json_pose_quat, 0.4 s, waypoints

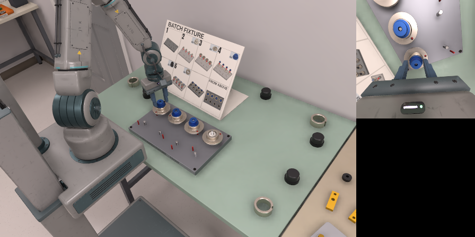R 395 40 77, -1 0 -100, -96 28 1, 41. Base. Camera -169 -729 850, 47 56 -68, 68 -72 -12
{"arm": {"position": [0.395, 0.040, 0.077], "rotation": [0.002, 0.600, -0.800, -0.003], "gripper": 0.041}, "base": [0.000, 0.000, 0.000]}

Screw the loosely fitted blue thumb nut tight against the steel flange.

{"arm": {"rotation": [-0.001, 0.907, -0.420, -0.004]}}
